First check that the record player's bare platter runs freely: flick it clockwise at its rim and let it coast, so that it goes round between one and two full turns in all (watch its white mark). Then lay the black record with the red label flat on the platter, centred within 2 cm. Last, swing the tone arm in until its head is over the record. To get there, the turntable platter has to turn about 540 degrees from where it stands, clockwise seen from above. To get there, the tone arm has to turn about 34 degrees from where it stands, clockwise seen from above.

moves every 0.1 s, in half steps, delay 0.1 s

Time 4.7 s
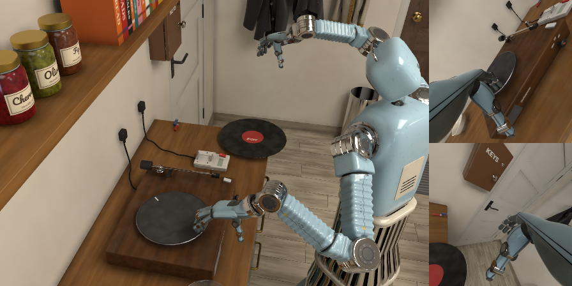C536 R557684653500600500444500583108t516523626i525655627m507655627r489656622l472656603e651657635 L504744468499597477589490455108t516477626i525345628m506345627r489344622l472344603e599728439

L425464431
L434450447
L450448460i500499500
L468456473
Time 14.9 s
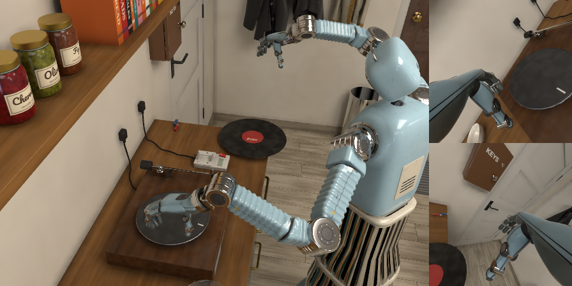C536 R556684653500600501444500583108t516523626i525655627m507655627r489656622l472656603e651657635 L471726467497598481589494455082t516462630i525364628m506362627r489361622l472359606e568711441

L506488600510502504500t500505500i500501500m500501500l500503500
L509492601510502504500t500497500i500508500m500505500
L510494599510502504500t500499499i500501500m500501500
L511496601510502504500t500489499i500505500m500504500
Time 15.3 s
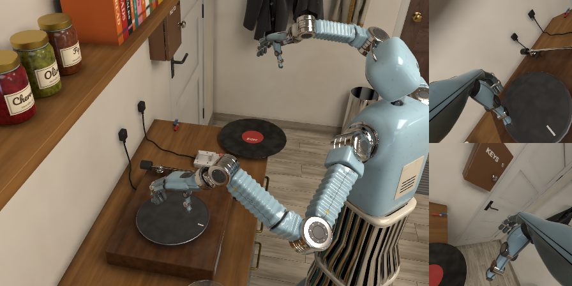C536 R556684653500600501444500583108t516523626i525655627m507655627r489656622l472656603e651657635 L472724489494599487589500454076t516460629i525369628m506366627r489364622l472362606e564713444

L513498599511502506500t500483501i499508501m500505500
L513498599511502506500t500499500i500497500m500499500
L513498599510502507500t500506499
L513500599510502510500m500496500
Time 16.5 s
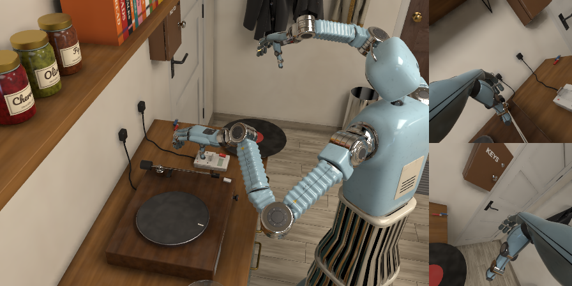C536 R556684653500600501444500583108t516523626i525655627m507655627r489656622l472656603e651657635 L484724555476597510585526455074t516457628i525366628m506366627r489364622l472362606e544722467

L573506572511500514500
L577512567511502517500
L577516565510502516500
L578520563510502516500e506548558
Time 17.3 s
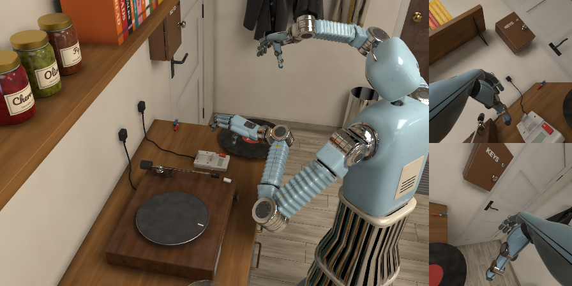C536 R556684653500600501444500583108t516523626i525655627m507655627r489656622l472656603e651657635 L516731585454585524576552461074t516457628i525366628m506366627r489364622l472362606e549745493

L581530558508500514500e542548563
L583528556508502514500
L586524551507502516500
L587520546507502516500e549534553
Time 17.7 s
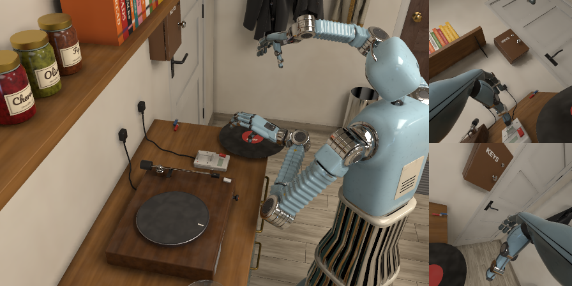C536 R556684653500600500444500583108t516523626i525655627m507655627r489656622l472656603e651657635 L534736597443577529569563464075t516457628i525366628m506366627r489364622l472362606e559755506

L590518544510502516500
L593516538508502514500e550526549
L594516534508500514500
L596518530508500514500
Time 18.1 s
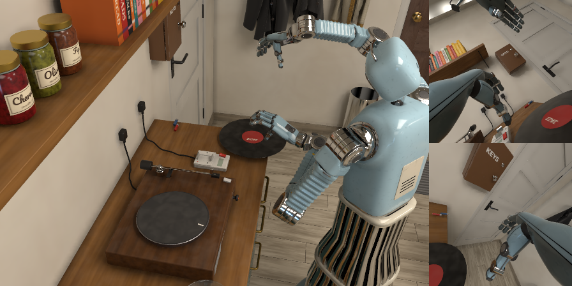C536 R556684653500600500444500583108t516523626i525655627m507655627r489656622l472656603e651657635 L554739607434567534560574469075t516457628i525366628m506366627r489364622l472362606e571761517

L596522527507502516500e552512539
L587536521510502519500
L573552515511500520500
L547570508507500516500
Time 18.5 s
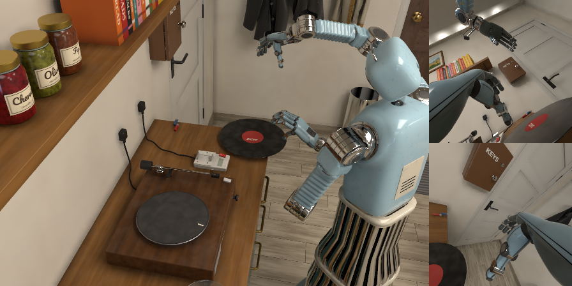C536 R557684653500600500444500583108t516523626i525655627m507655627r489656622l472656603e651657635 L574745612426555539549584475075t516457628i525366628m506366627r489364622l472362606e582764524

L521578505503500509500
L504568501501500504500
L500548500e503500500
L499526499
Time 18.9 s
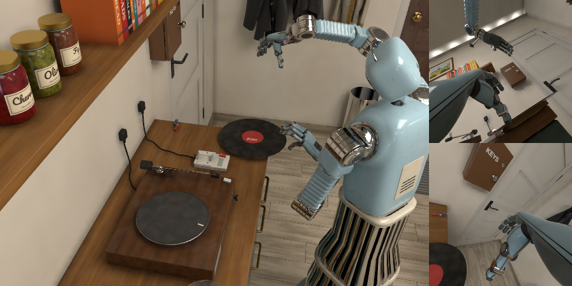C536 R556684653500600500444500583108t516523626i525655627m507655627r489656622l472656603e651657635 L578759613422547541542588479075t516457628i525366628m506366627r489364622l472362606e585764525

hold
hold
hold
L507500504489500500500t500488500i500511500m500512500r500512500l500512500
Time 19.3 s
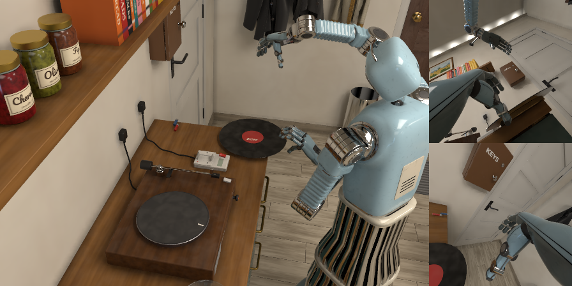C536 R556684653500600500444500583108t516523626i525655627m507655627r489656622l472656603e651657635 L578761613422548541543588478075t516457628i525366628m506366627r489364622l472362606e585764524

L515500510477498500500
L520500512470498498500t500488500i500511500m500512500r500512500l500511500
L520500512466498500500t500488499i500512500m500512500r500512500l500512500
L515502510465498501500t500488499i500512500m500510500r500511500l500510500
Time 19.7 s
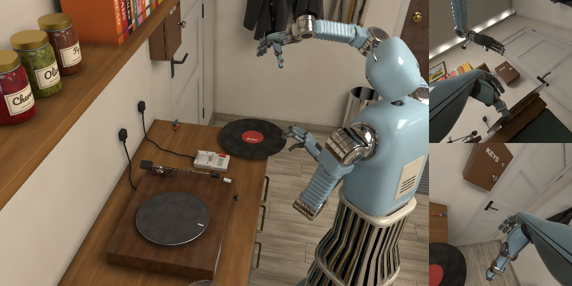C536 R557684653500600500444500583108t516523626i525655627m507655627r489656622l472656603e651657635 L581761615422555531543582463049t516444628i525378628m506379627r489378622l472376606e588765525

L515502510465500501500t500496500i500502500m500501500r500505500l500505500
L514502509463504502500t500497500i500503500m500503500r500503500l500502500
L513500507463504502500t500495499i500504499
L513500507463504502500t501487498i499511498m500507499e501500507
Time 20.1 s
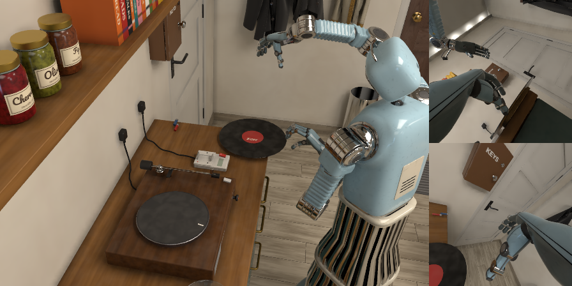C536 R557684653500600500444500583108t516523626i525655627m507655627r489656622l472656603e651657635 L584762616421560517542571444035t516436627i525385628m506385627r489386622l472383606e590765525

L513502507463506502500t500496499i500503499m500502499
L511502506465508504500t500503500i500498501m500499500
L508502503466508505500
L508502503466510505500
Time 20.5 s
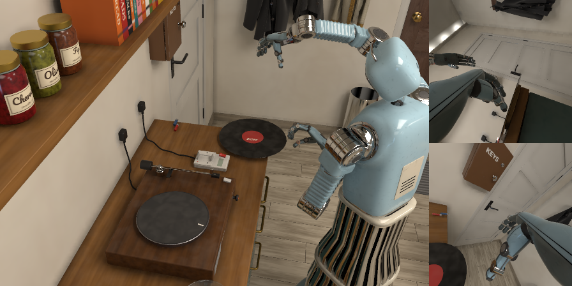C536 R557684653500600500444500583108t516523626i525655627m507655627r489656622l472656603e651657635 L587762617420560501537551423026t516431626i525390627m506389627r489387622l472384606e591765527

L508504503466510505500
L507504502465510507500
L507504502466512508500
L507502502467514507500
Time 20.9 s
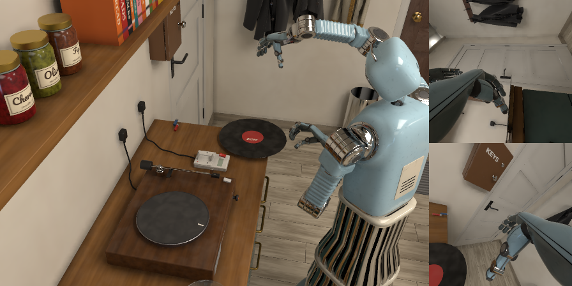C536 R557684653500600500444500583108t516523626i525655627m507655627r489656622l472656603e651657635 L588763617417555492529530409029t516433626i524389628m506388627r489387622l472384606e591765528

L506502500467514507500e489496511
L504504499467514507500
L503504497469514508500
L501504499469516508500
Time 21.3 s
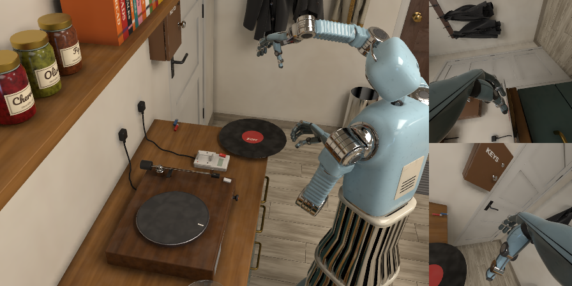C536 R556684653500600500444500583108t516523626i525655627m507655627r489656622l472656603e651657635 L589763617413548488517507402029t516433626i524389628m506388627r489387622l472384606e589764530

L501502499469516508500
L501504496467516509500
L502504493470518510500
L500504494470518510500
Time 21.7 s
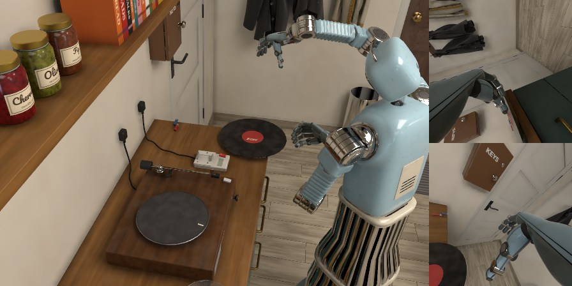C536 R557684653500600500444500583108t516523626i525655627m507655627r489656622l472656603e651657635 L589764616408539489505484401029t516433626i524389628m506388627r489387622l472384606e587763532

L497502494470518510500
L499502493470518510500
L499504493470520510500
L497504491472520508500
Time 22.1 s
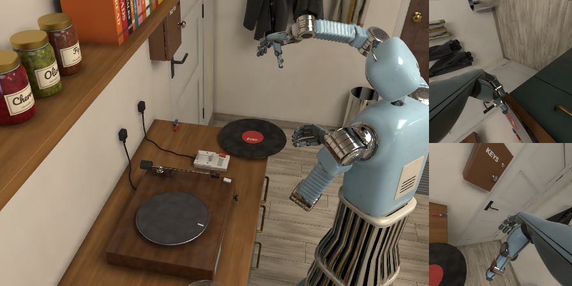C536 R557684653500600500444500583108t516523626i525655627m507655627r489656622l472656603e651657635 L589764615405530495493461408029t516433626i524389628m506388627r489387622l472384606e583761534

L496504490472520508500e476490512
L494502491472522508500
L493504490473522510500
L494504489473522510500
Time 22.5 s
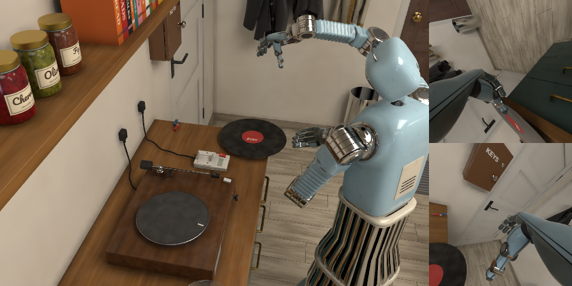C536 R556684653500600500444500583108t516523626i525655627m507655627r489656622l472656603e651657635 L588764614403523506482442421029t516433626i524389628m506388627r489387622l472384606e578759536

L493504487473522510500
L492502489473522510500
L490502490473522510500
L490502487472522508500
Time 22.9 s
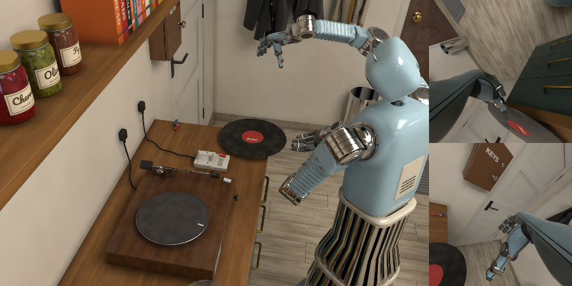C536 R556684653500600500444500583108t516523626i525655627m507655627r489656622l472656603e651657635 L586765612403518519474425439029t516433626i524389628m506388627r489387622l472384606e573757538

L490502487473524507500
L489502486474524508500
L489502486474524508500
L489502486476524507500
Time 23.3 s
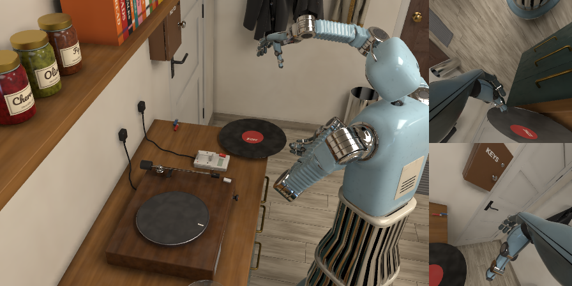C536 R556684653500600500444500583108t516523626i525655627m507655627r489656622l472656603e651657635 L584765610407517533470413461029t516433626i524389628m506388627r489387622l472384606e568754539

L487502487476524507500e439454523
L486502486474524508500e425436532
L480500486473524507500e442448520
L482500484474526505500
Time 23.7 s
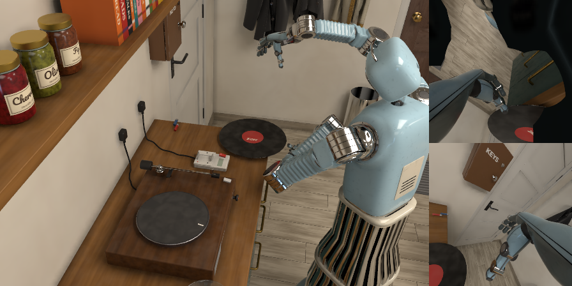C536 R556684653500600500444500583108t516523626i525655627m507655627r489656622l472656603e651657635 L581766607414519547470406484029t516433626i524389628m506388627r489387622l472384606e556744544

L483500483474526505500e465470504
L482500484476526504500e457456508
L480500486476526504500e452442511
L480500486479522504500e456442509
